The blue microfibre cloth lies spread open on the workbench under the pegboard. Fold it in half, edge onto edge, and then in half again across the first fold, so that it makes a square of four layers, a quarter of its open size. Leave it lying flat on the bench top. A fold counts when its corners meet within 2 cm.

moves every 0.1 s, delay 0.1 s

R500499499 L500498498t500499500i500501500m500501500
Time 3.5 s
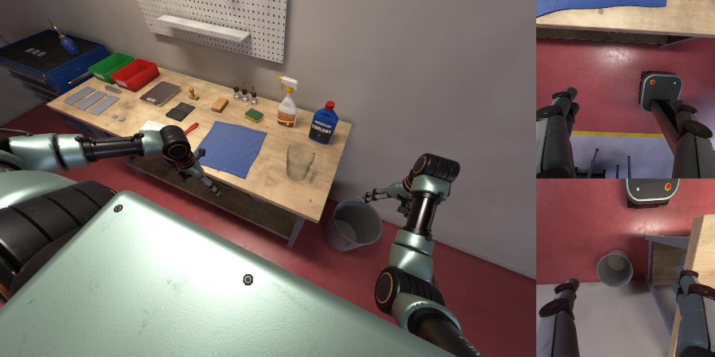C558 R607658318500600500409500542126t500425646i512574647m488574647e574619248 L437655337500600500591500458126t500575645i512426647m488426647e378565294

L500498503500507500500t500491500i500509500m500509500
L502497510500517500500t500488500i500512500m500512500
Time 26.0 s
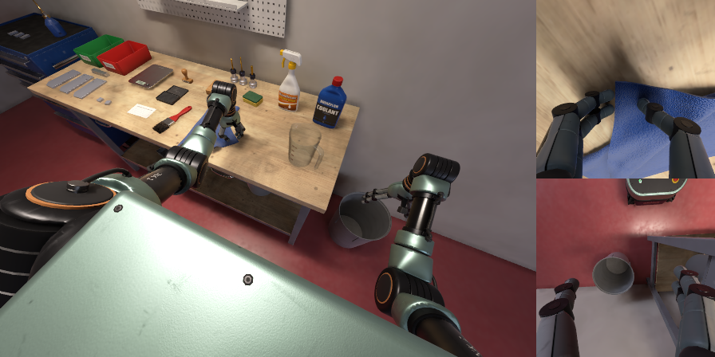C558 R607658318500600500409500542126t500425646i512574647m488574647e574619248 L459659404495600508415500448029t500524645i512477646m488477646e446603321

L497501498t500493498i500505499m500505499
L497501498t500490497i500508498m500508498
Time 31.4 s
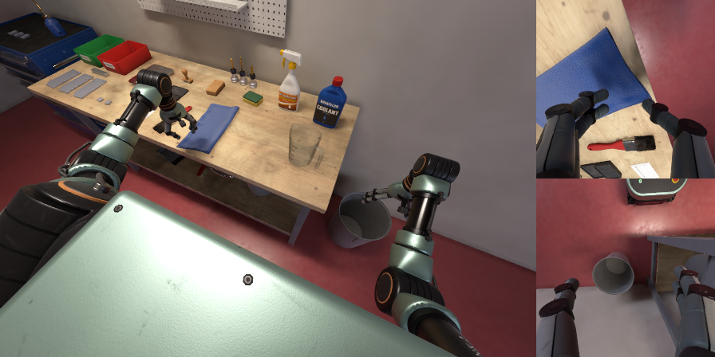C558 R607658318500600500409500542126t500425646i512574647m488574647e574619248 L414642393499599512429508430046t500532645i512469647m488469647e400593307

L508505493500472493500
L507506493500473493500
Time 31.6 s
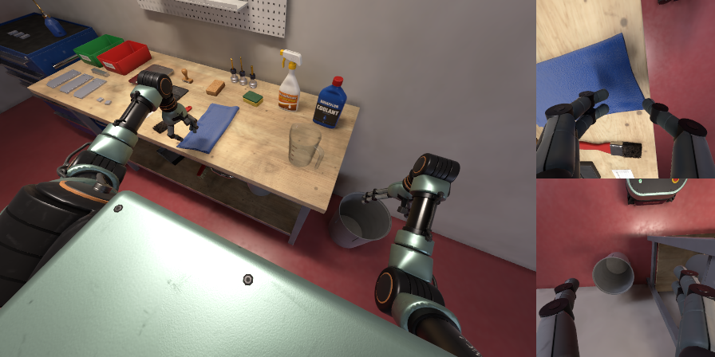C558 R607658318500600500409500542126t500425646i512574647m488574647e574619248 L416642392501599512442511420046t500532645i512469647m488469647e399593307

L506504495500479495500
L503501497
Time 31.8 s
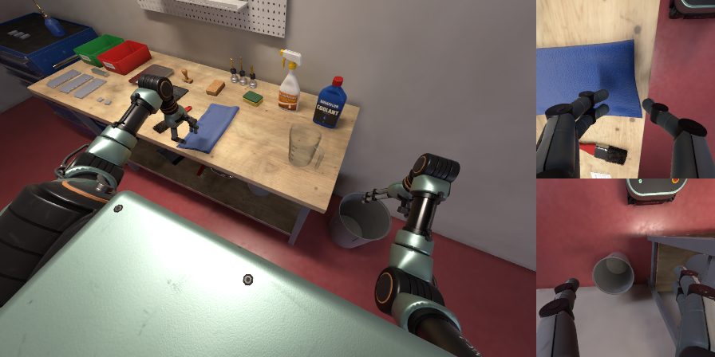C558 R607658318500600500409500542126t500425646i512574647m488574647e574619248 L417644391504599513460513409046t500532645i512469647m488469647e398593305

L501500498500498499500
hold
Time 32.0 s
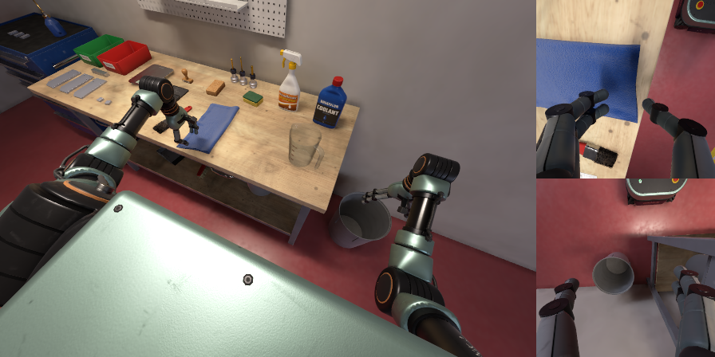C558 R607658318500600500409500542126t500425646i512574647m488574647e575619248 L418645390505599513468514406046t500532645i512469647m488469647e398594305

L500498499500500500500
hold
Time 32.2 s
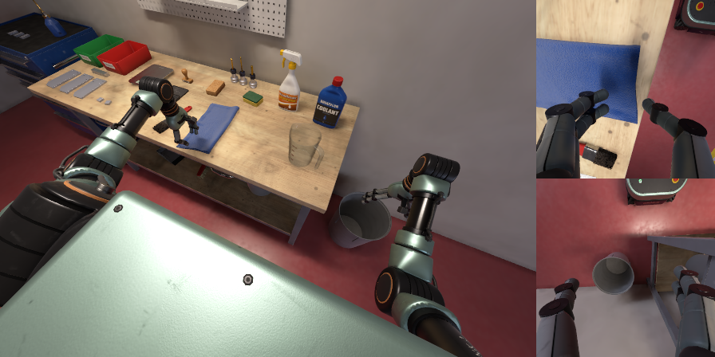C558 R607658318500600500409500542126t500425646i512574647m488574647e574619248 L418645390505599513468514406046t500532645i512469647m488469647e398593305

hold
L502509501
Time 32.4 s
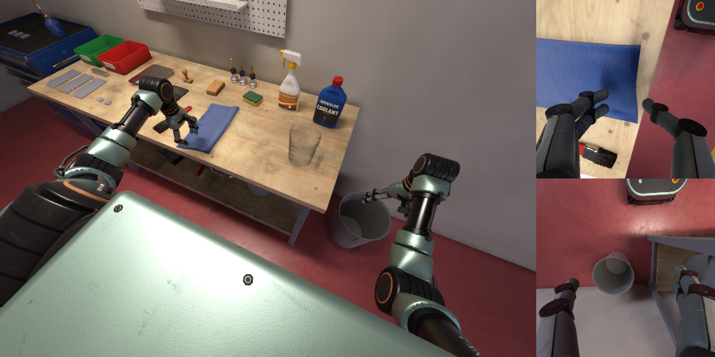C558 R607658318500600500409500542126t500425646i512574647m488574647e574619248 L418645390505599513469514406046t500532645i512469647m488469647e398593305

L504519503500500501500
L504523503
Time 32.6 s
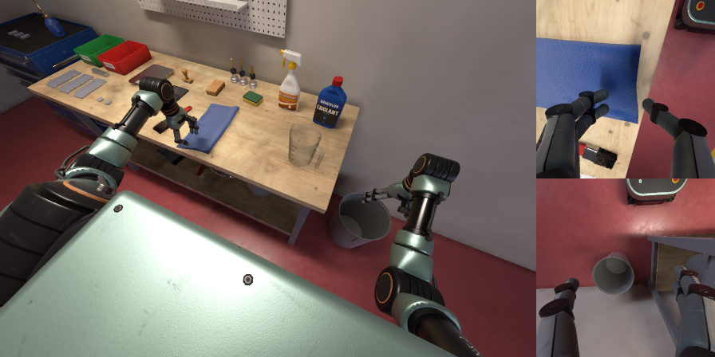C558 R607658318500600500409500542126t500425646i512574647m488574647e574619248 L418646391505599513468514406046t500532645i512469647m488469647e399595305

L503521503
L502516501
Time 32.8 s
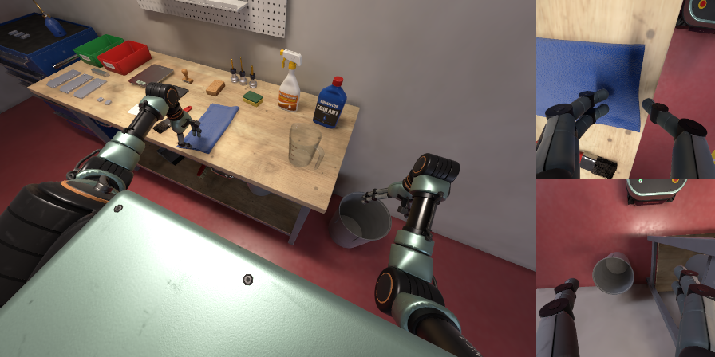C558 R607658318500600500409500542126t500425646i512574647m488574647e574619248 L419652392504599512468513406046t500532645i512469647m488469647e403598306

L501510499
L500503498
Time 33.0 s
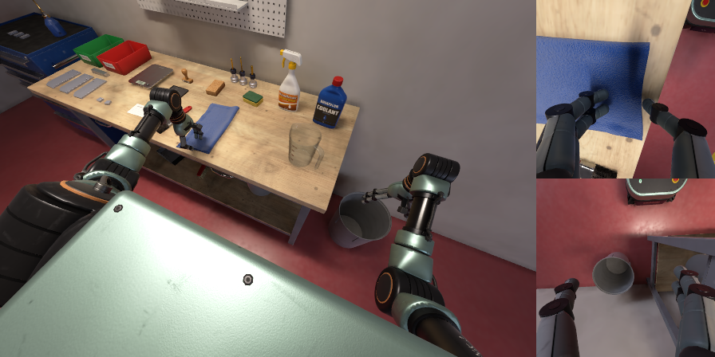C558 R607658318500600500409500542126t500425646i512574647m488574647e574619248 L419656392504599512468513406046t500532645i512469647m488469647e405599306

hold
hold
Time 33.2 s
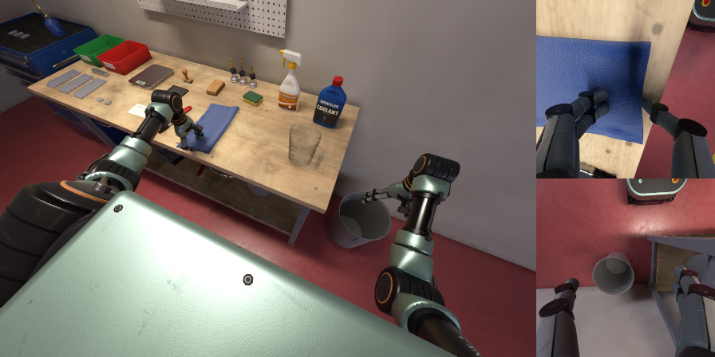C558 R607658318500600500409500542126t500425646i512574647m488574647e574619248 L419657392504599512468513406046t500532645i512469647m488469647e405600306

hold
L500499498
L500500498499501501500
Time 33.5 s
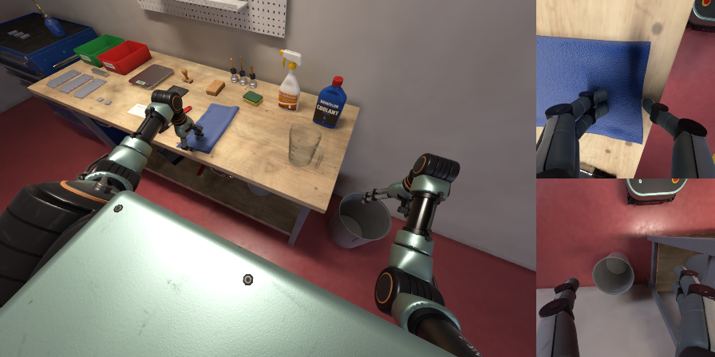C558 R607658318500600500409500542126t500425646i512574647m488574647e574619248 L419657392504599512468513406046t500532645i512469647m488469647e405600306

L500501499
L501502499500500500500
